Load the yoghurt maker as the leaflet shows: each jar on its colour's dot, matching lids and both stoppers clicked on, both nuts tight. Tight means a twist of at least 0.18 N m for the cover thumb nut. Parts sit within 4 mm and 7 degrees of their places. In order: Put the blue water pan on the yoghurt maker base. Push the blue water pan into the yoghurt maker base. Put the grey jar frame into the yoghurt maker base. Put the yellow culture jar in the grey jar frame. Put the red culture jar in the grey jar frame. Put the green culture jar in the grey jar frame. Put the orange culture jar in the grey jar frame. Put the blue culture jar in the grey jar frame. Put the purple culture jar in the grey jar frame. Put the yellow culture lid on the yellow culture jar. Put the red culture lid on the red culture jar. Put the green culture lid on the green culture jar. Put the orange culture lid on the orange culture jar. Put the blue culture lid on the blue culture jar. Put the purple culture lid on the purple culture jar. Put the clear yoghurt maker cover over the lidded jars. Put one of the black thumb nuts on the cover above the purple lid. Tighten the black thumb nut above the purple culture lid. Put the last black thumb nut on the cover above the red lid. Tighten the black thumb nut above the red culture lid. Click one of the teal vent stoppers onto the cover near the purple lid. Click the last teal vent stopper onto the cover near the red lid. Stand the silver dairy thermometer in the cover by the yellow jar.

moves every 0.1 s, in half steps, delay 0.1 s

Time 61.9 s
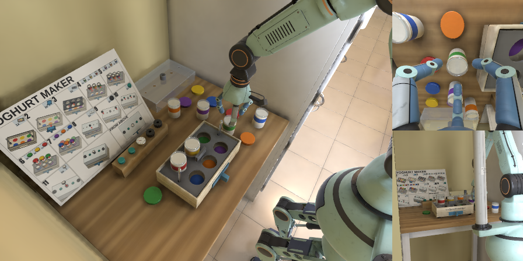C550 R539655395500600500408500460061t500461646i533519647m467519647e588531358

R500532500
R500524500t500506500i495497500m506497500
R502514499t500512500i490494500m510494500
R500506500t500503500i495497499m505497499
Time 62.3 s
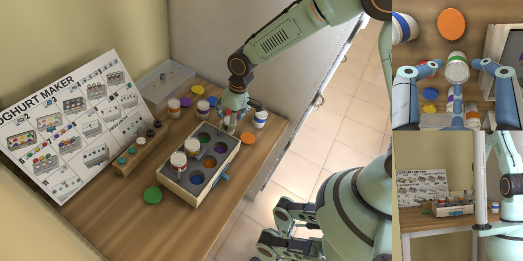C550 R539662395500600500408500460055t500464647i531518647m469518647e585534360

R500502500t500513496i482489493m518489493
Rt500524489i470483483m531482482
Rt500532484i463479475m538478474
Ri465480476m536479475
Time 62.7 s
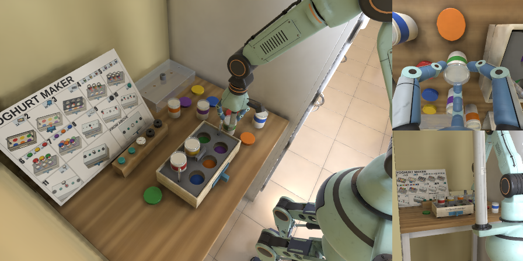C550 R539662395500600500408500460041t500470646i524513645m476514646e585534360

R500496500
R500480500502498499500
R497458500502496499500
R486430499500490500500
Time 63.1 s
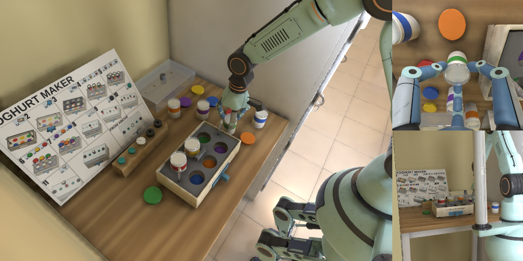C550 R539659395500600500409500459040t500471645i523514645m476515645e586534360

R471410496500484500500
R446412486500480500500
R428428474499476498500
R419446454499474498500
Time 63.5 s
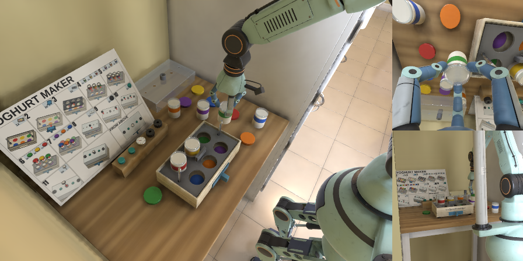C550 R530642393500600500415500448040t500471645i523514645m476515645e590529354

R425466433498476501500
R442492423498480501500
R463516426500484500500
R481534453500488500500
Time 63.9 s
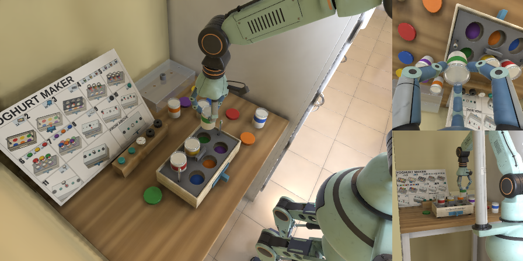C550 R515637379501600500425501434040t500471645i523514645m476515645e585530350

R493536482
R500524497
R503508500498500501500m535477475
hold
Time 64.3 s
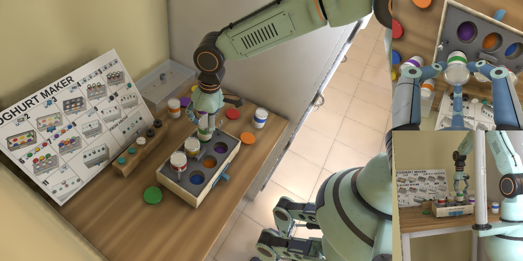C550 R514643375501600500427501431040t500471645i523514645m476515645e582532349

R500498500
hold
R499504498503500503500
R497508497
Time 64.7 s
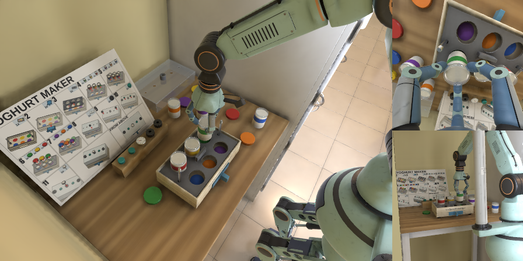C550 R514643375500600500427500431040t500470645i523514645m476514645e582532349

R500510497503500503500
R500510500
R500510500
R500512500
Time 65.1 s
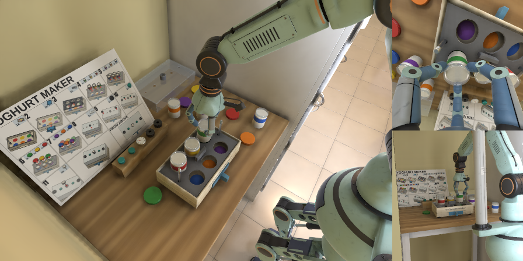C550 R514645374498600502427500431040t500470645i523514645m476514645e582532348

R500510500
R500510500
R500510500
R500510500
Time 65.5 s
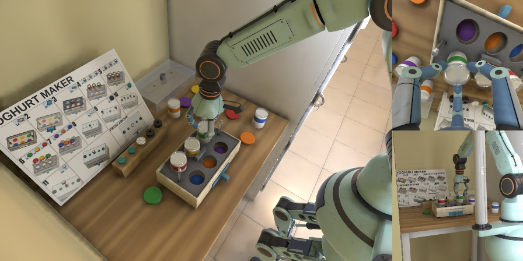C550 R514647374498600502427500431040t500470645i523514645m476514645e581533349

R500510500
R500510500
R500510500
R500510500
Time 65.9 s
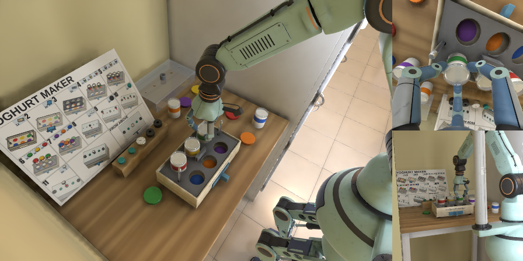C550 R514650374498600502427500431040t500470645i523514645m476514645e580534349

R500506500
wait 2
Rt500518493i480487490m521486489
R500498500t500502500i498499500m502498500
R500494500t500498500i501501500m499501500
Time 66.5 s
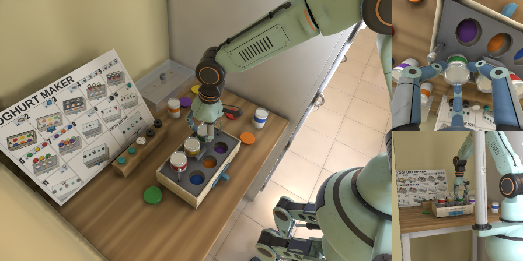C550 R514651374498600502427500431041t500470645i523514645m476514645e579534350

R500490500t500496500i503502500m497502500
R500480500t500496499i503502499m497502499
R500466503
R493456511t500499500i503502500m497501500
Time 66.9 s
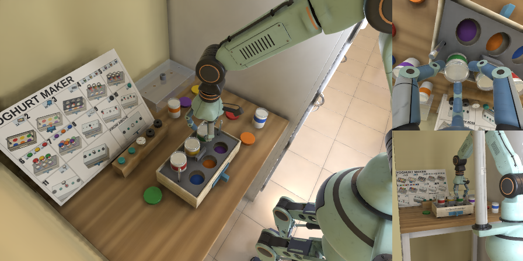C550 R514649374498600502427500431049t500466646i526516645m473516646e580533349

R484454524t500499501i504502501m497501501
R467474551499500498500m497501501
R451500575t500497501i504502501m496502501
R443518588499500498500
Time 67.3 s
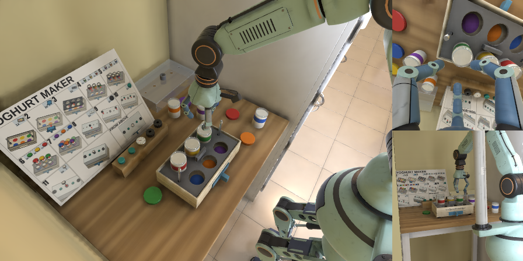C550 R510640380498600501427500431055t500464646i530518646m469518646e580534351

R443522588i503501500
R442524586500500500500t500499500i502501500
R442524586
R445526586
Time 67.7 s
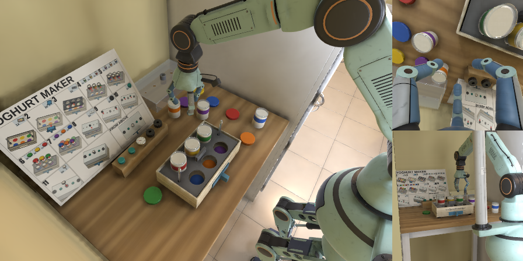C550 R497644399500600500427500431061t500462647i533519646m467519647e568548361

R448528578502500499500
R464532554
R482532526501500502500
R495518510
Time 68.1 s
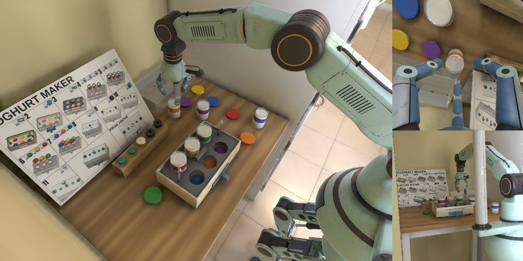C550 R487651415501600500428501431062t500461647i534520646m466519647e559569371

hold
R500500500
hold
R500502500
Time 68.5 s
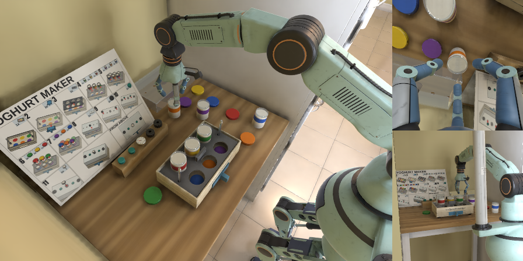C550 R486653417500600500428500431062t500461647i534520646m466519647e558571371

R500510500
R500518500
R500528500
R500534500
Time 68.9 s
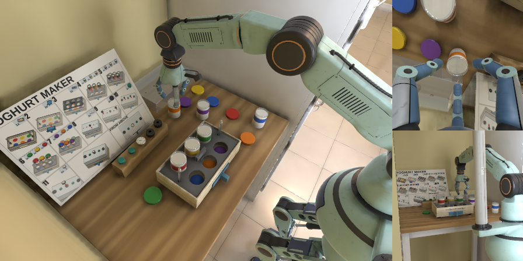C550 R486656417500600500428500431062t500461647i534520646m466519647e558572372

R500532500
R500526500t500506500i495497500m506497500
R500514500t500512500i490494500m510494500
Rt500508500i493496500m507496500
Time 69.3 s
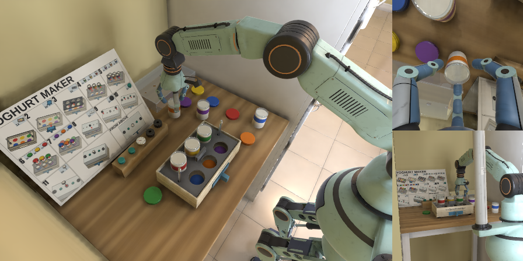C550 R486662416500600500428500431055t500465647i531518646m469518647e557574372

R500500500t500508498i489494497m511493496
Rt500519492i477487489m525485487
Rt500529485i466480478m536479476
hold
hold
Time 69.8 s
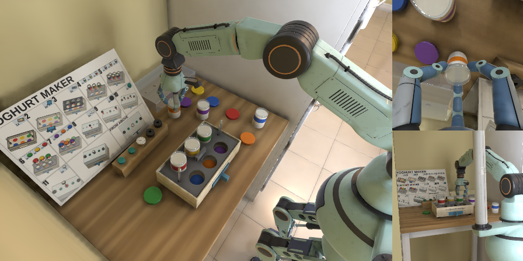C550 R486663416500600500428500431041t500472646i524514645m475515646e557574372

Rm534479477
R500492500t500528486i467480478m535478476
R500478500500498500500
R503456497500496500500
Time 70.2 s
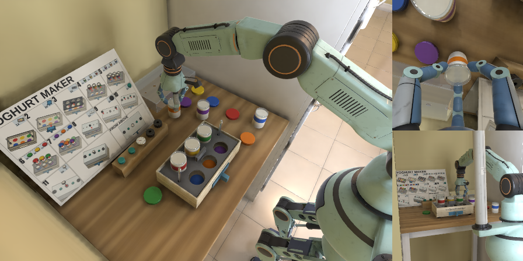C550 R486662416500600500428500431041t500472645i524514645m475515646e557574372

R505434490500492500500
R510418478500488500500
R519414463500486500500
R527422445500482500500
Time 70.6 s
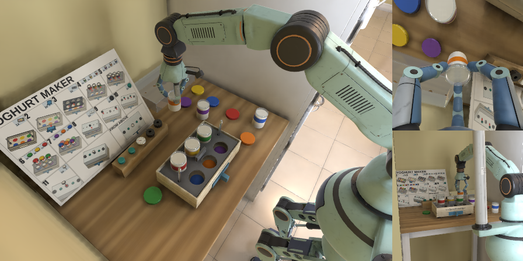C550 R487649414500600500432500427041t500472645i524514645m475515646e560566370

R534432429499480498500
R539446419499480498500
R543460414499478498500
R546472411499478498500
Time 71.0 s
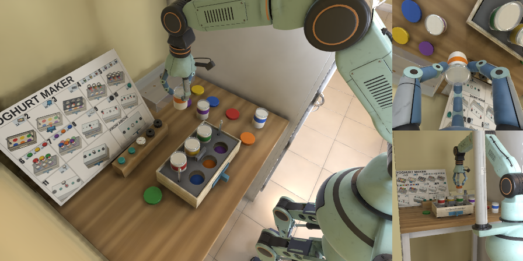C550 R493635402500600500441500419041t500472645i524514645m475515646e569547360

R544480410499478498500
R543484408499478498500
R544486407499478498500
R546486406499478498500
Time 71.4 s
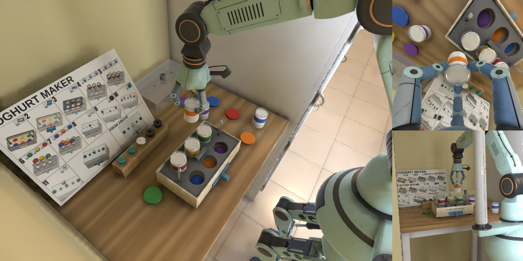C550 R504629380500600500457500410041t500472645i524514645m475515646e580534350

R544488407499480498500
R544502410499480498500m534477476
R539524419499482498500
R529542439499486498500
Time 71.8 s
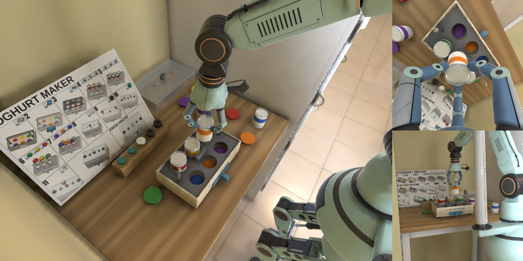C550 R514628360500600501472501404041t500472645i524514645m475515646e590526342

R516556466499490498500
R505554488
R502544496498498501500
R502528499
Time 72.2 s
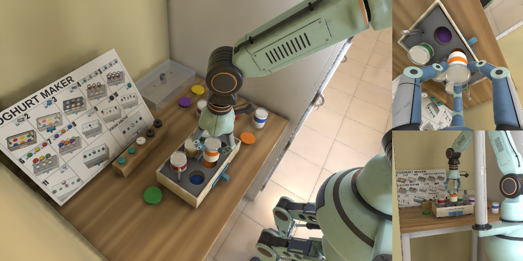C550 R518639351500600501480501402041t500472645i524514645m475515646e589526340

R500512500500500500500
hold
hold
hold
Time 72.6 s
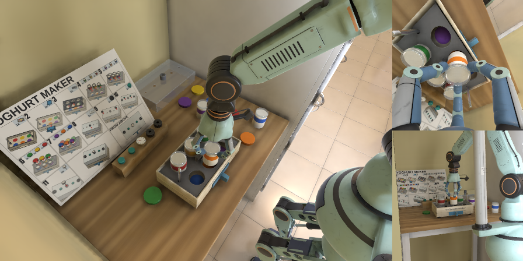C550 R518643351500600500480500402041t500472645i524514645m475515646e587527340

R500502500498500501500
R498508501
R500510503498500501500
R500510503
